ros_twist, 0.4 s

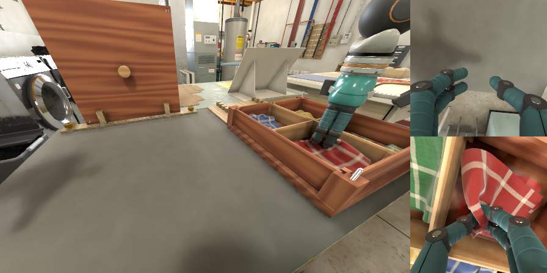R 284 -434 65, 0 0 -100, -26 96 0, 0, tips 0 -7 146, 12 6 147, -12 7 148. L 436 173 111, 0 0 -100, -100 8 0, 31, tips 0 25 146, 12 -23 146, -12 -24 147. Base. Head -30 32. Camera 185 -45 248, 73 -42 -53, -50 -87 0

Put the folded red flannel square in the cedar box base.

right_twist: {linear: {x: -0.001, y: 0.003, z: -0.009}, angular: {x: 0.00, y: 0.00, z: -0.03}}
right_gripper: {position: 0.000}
right_thumb: {thumb_x: 0.000, thumb_y: 0.000, thumb_z: 0.000}
right_index: {index_x: 0.000, index_y: 0.000, index_z: 0.000}
right_middle: {middle_x: 0.000, middle_y: 0.000, middle_z: 0.000}
left_twist: {linear: {x: 0.000, y: 0.000, z: 0.000}, angular: {x: 0.00, y: 0.00, z: 0.00}}
left_gripper: {position: 0.031}
left_thumb: {thumb_x: 0.000, thumb_y: 0.000, thumb_z: 0.000}
left_index: {index_x: 0.000, index_y: 0.000, index_z: 0.000}
left_middle: {middle_x: 0.000, middle_y: 0.000, middle_z: 0.000}
cmd_vel: {linear: {x: 0.000, y: 0.000}, angular: {z: 0.000}}
head: {pan: 0.00, tilt: 0.00}
